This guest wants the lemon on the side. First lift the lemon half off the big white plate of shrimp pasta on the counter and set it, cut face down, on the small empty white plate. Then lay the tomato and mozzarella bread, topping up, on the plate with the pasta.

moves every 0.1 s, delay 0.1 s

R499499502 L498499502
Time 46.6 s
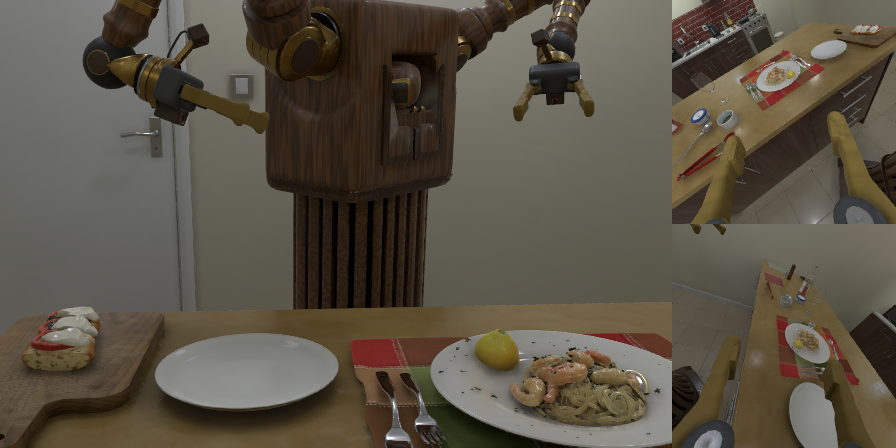C512 R474517488592534482487483402100e459435500 L593518553476549416406509533100e622449663

R498500501
R499502501500498501500
R501507502501495503500 L498499501
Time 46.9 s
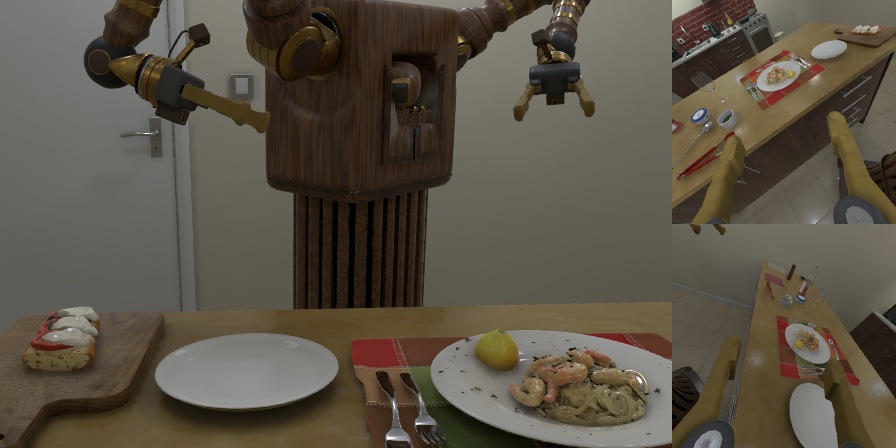C512 R474517488592534482488483402100e459435500 L593518554475549416406509533100e622449663

R504512503501492505500e514500497
R507518504501488507500e515500496
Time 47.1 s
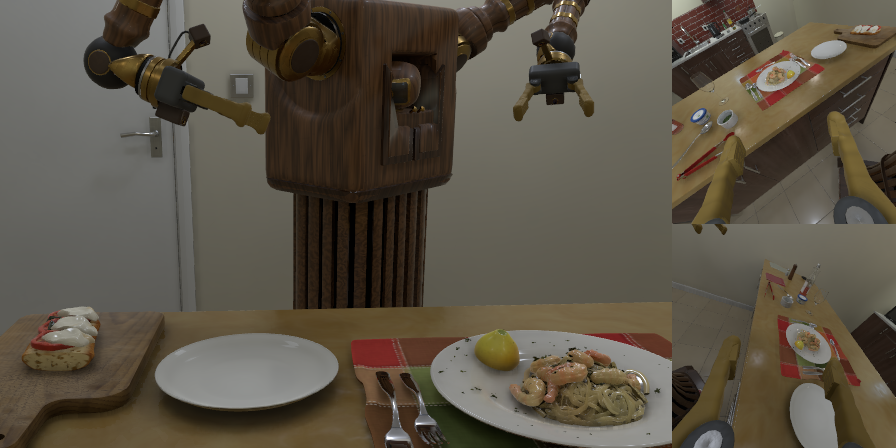C512 R474518488592536485491484402100e460435499 L593518554475549416406509533100e622449663

R510523504501484509500e517501495
R511528504500480512500e520503494
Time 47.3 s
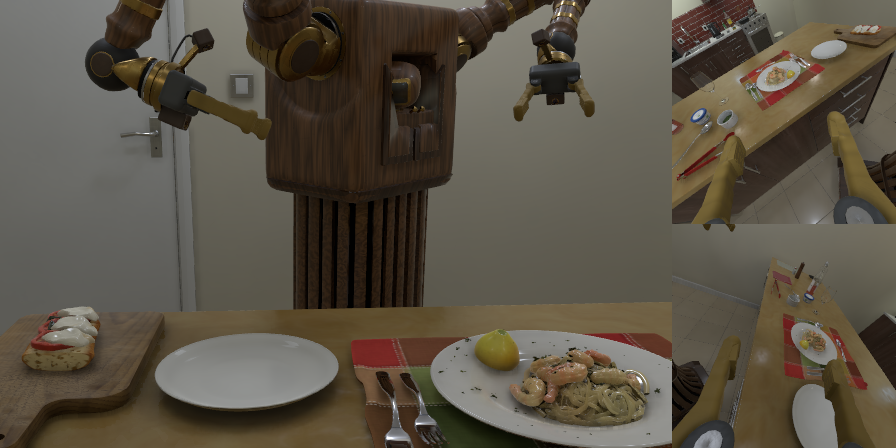C512 R476521488591539492498484401100e460436499 L593518553475549416406509533100e622449663

R512533503499476514500e523504492
R513537501497473517500e524505492
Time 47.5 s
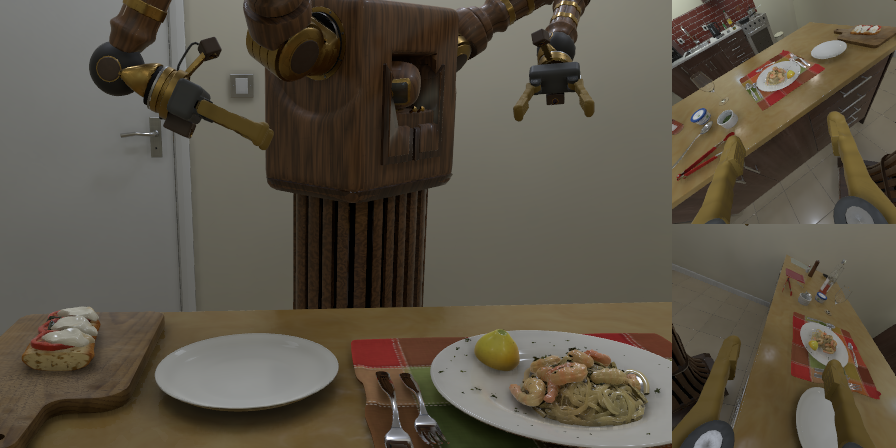C512 R478526489589545502510485402100e462436498 L593518553475549416406509533100e622449663

R514541497494471518500e526506491
R515543492491469520500e527507490
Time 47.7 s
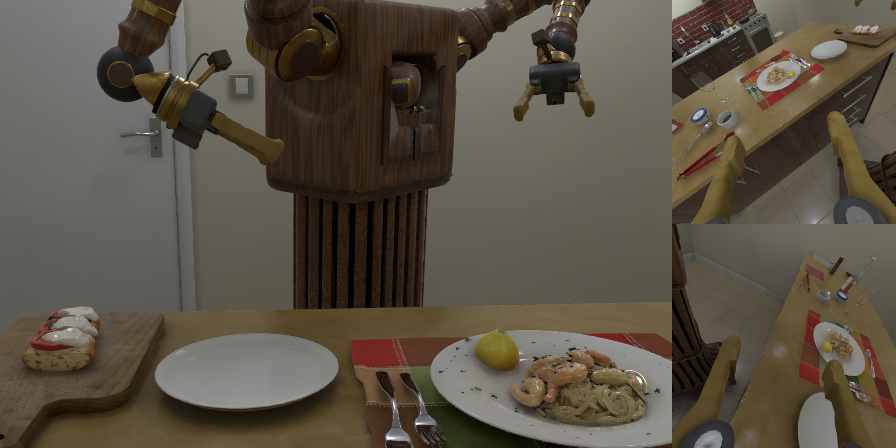C512 R481532489583553515527485405100e465437496 L593518553475549416406509533100e622449663

R517545485487467520500e529509489
R521546477483465520500e530511489
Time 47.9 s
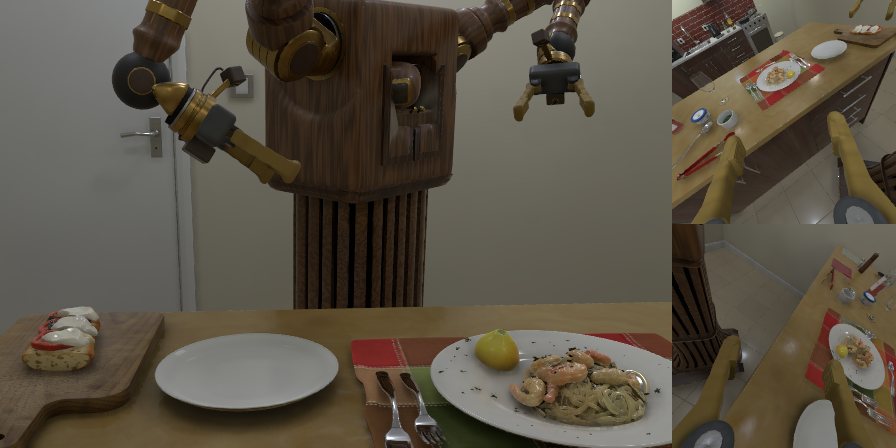C512 R483540488573563526545484412100e468438495 L593518553475549416406509533100e622449663

R527545467478465519500e531513489
R536542457473465517500e532515489
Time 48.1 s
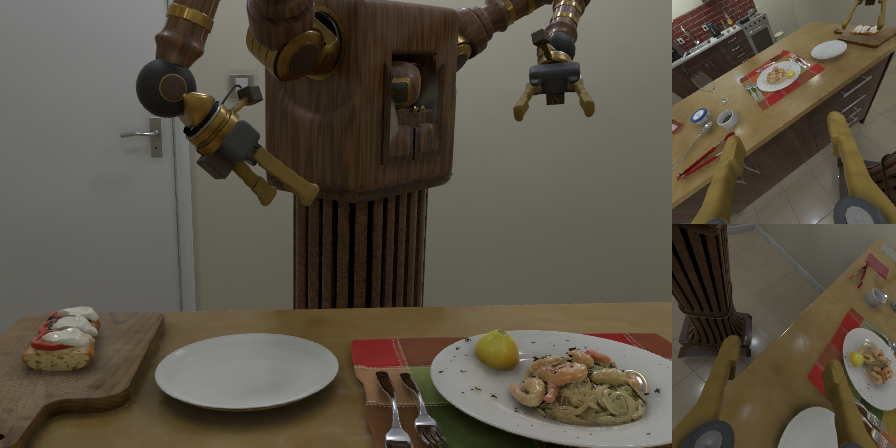C512 R487548484560573534563483425100e471440494 L593518553475549416406509533100e622449663

R548537447468466513500e533516489
R562530440463467509500e534518489
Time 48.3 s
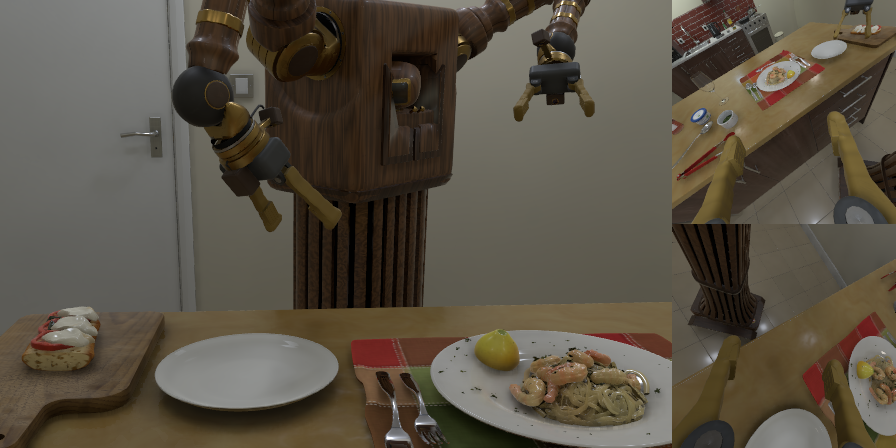C512 R493555477546582533579480442100e475441492 L593518553475549416406509533100e622449663

R578521437461472504500e534519489
R590513446464480499500e529522488
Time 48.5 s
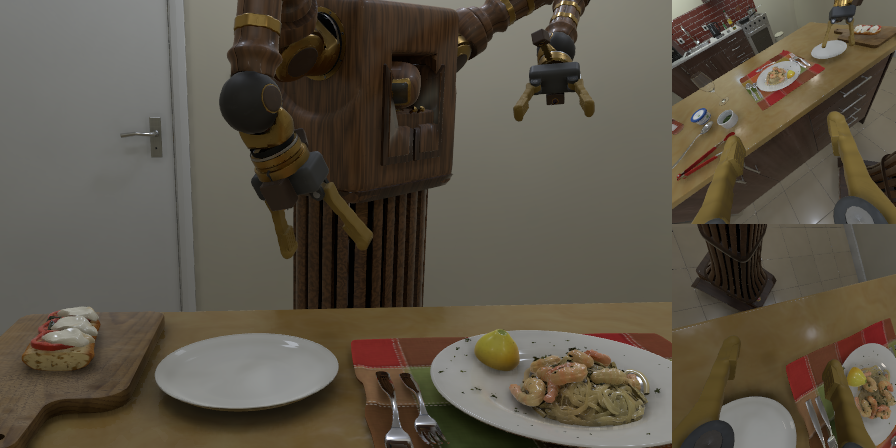C512 R503560467536590524589474463100e478443491 L593518553475549416406509533100e622449663

R597508468473496492500e519526485
R595505495487514485500e504532481
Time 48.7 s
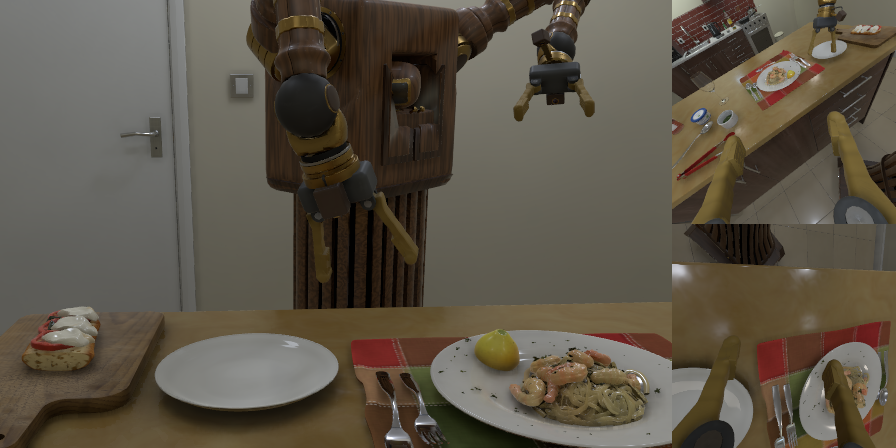C512 R518563458534593510592468479100e480446490 L593518553475549416406509533100e622449663

R585503516501533480500e491538478
R570500523512547477500
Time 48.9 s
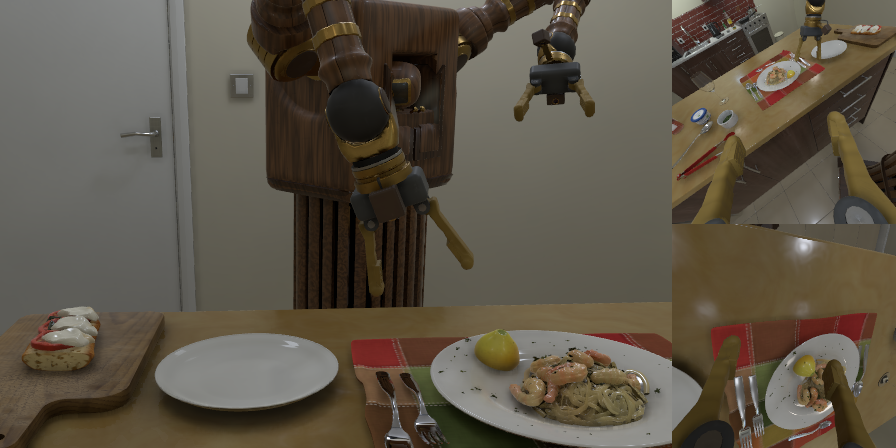C512 R535564457542591501588459475100e478450487 L593518553475549416406509533100e622449663

R553498518519556476500
R536495508522561477500e476550481
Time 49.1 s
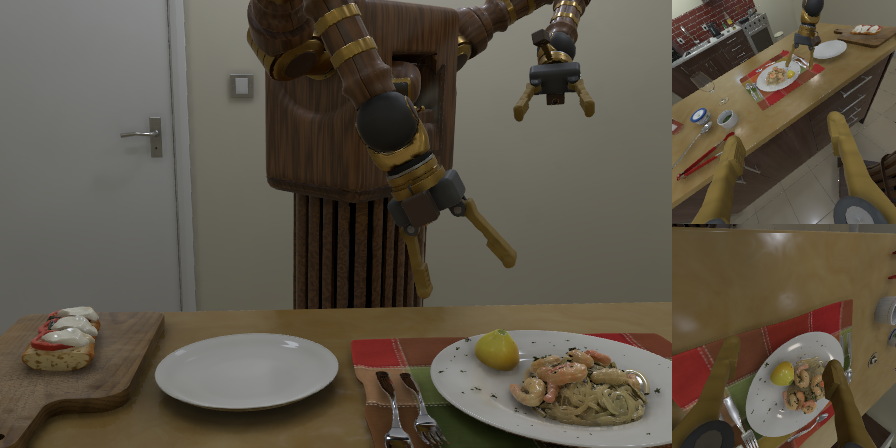C512 R547564461553585494572452450100e472457484 L593518553475549416406509533100e622449663

R520492497523563478500e477548485
R508488489523562479500e480544489
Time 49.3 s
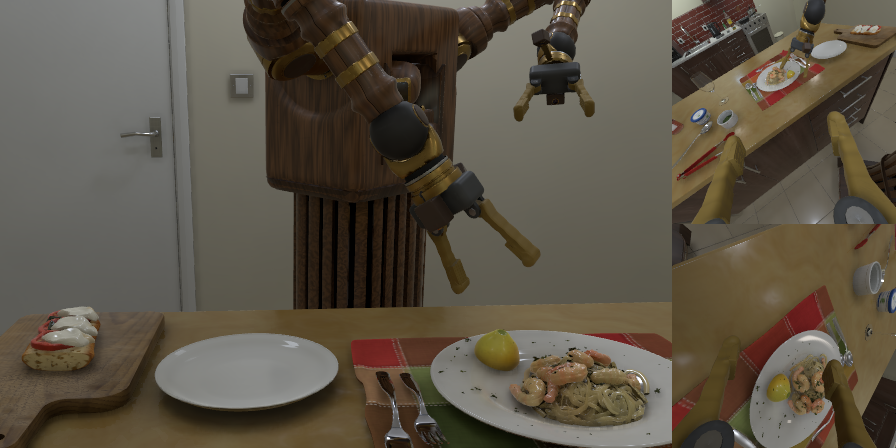C512 R553564462559579485545452424100e466464481 L593518553475549416406509533100e622449663

R498484484522559479500e479539493
R489483480520555480500
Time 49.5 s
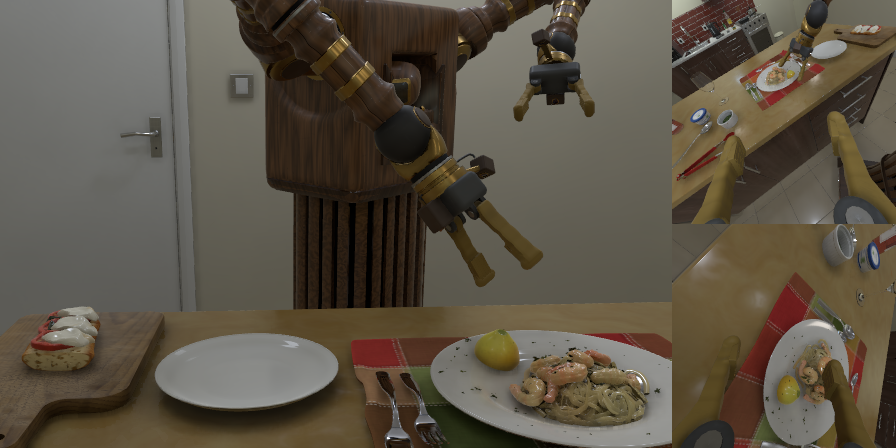C512 R555561460561575474510460409100e460471480 L593518553475549416406509533100e622449663

R482482479517551481500
R477482479515546483500
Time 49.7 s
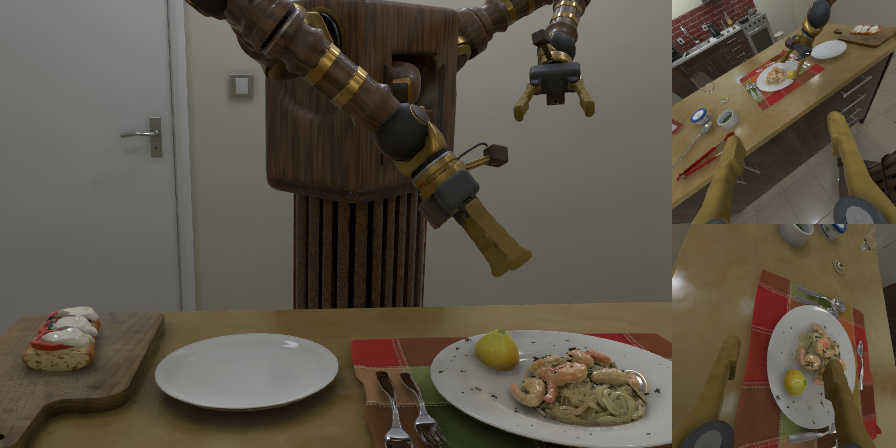C512 R554559456559571463478471407100e454476480 L593518553475549416406509533100e622449663

R475483480512541484500e490519500
R474484482510535486500e494515500
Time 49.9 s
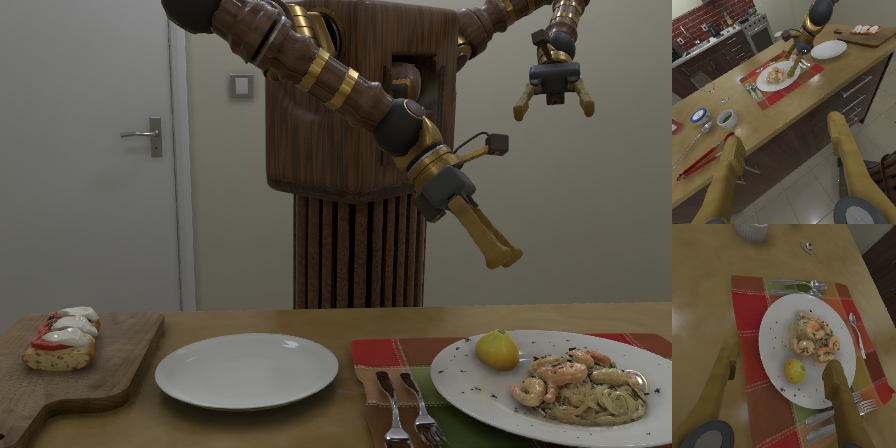C512 R550556453556569454452482414100e450480481 L593518553475549416406509533100e622449663

R475486484508530488500e499510499
R479489488506524491500e502507498
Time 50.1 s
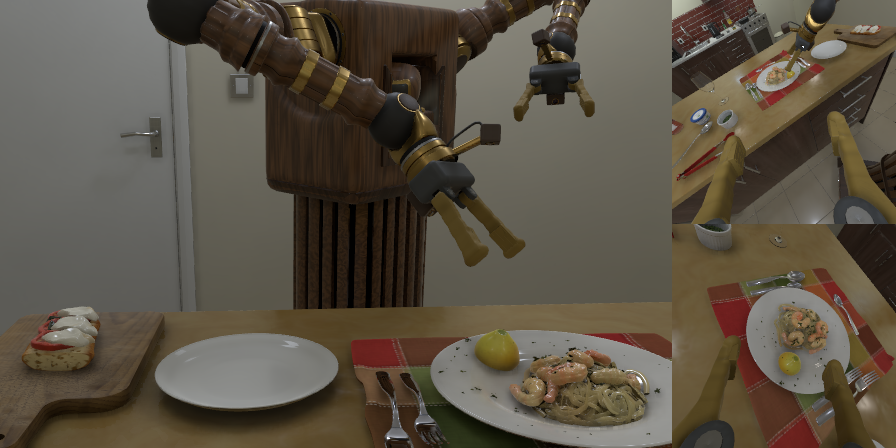C512 R547553450551568448435491425100e446482482 L593518553475549416406509533100e622449663

R483492491504517494500e508503497
R489495495502511496500
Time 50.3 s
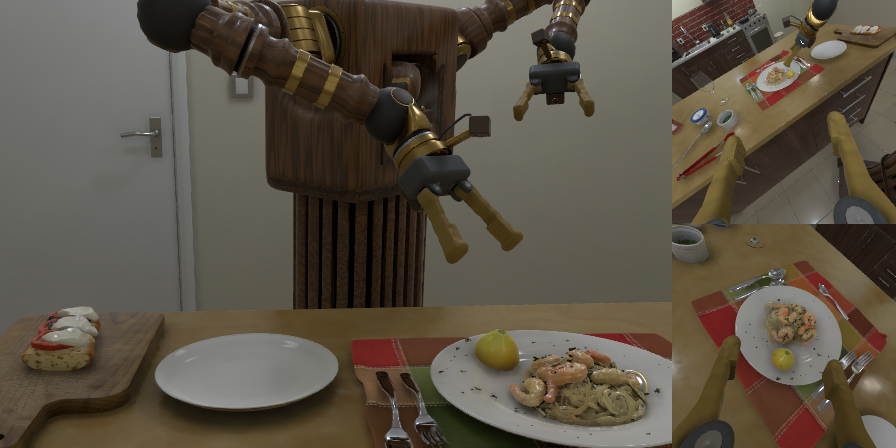C512 R543552447548567443425497434100e444484483 L593518553475549416406509533100e622449663

R493496498
hold
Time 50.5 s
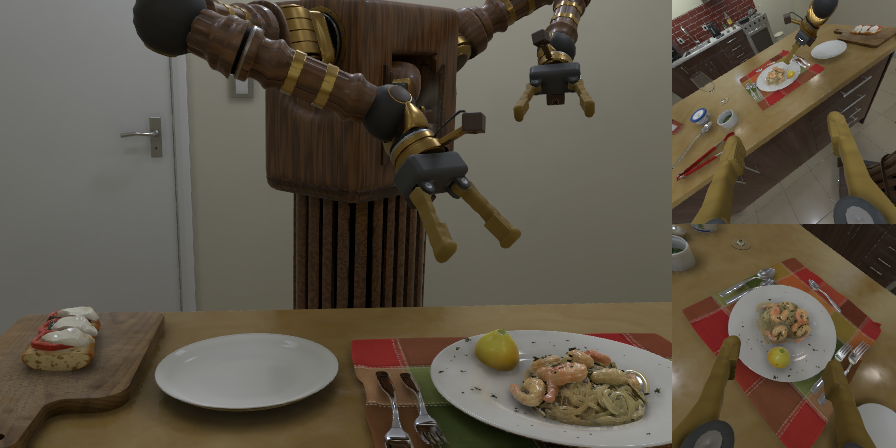C512 R542551446546567441421500438100e444484483 L593518553475549416406509533100e622449663

hold
hold
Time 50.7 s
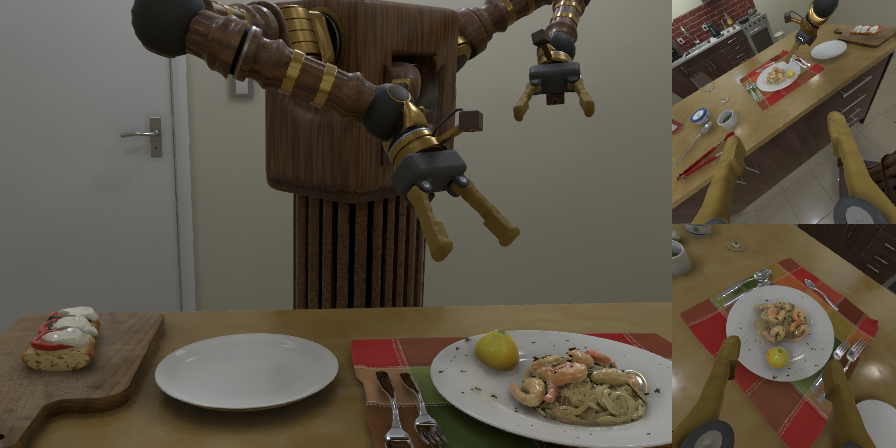C512 R542551446545567441421500439100e443484483 L593518553475549416406509533100e622449663

hold
hold
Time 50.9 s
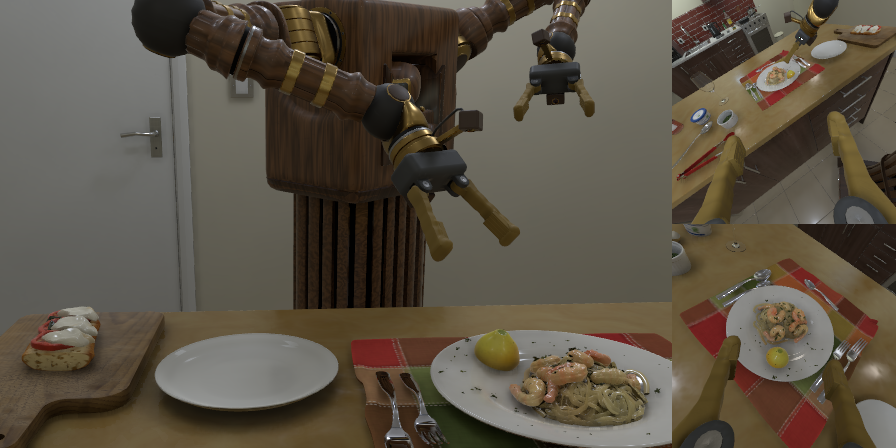C512 R542551446545567441421500439100e443484483 L593518553475549416406509533100e622449663

R497499502
R496499502
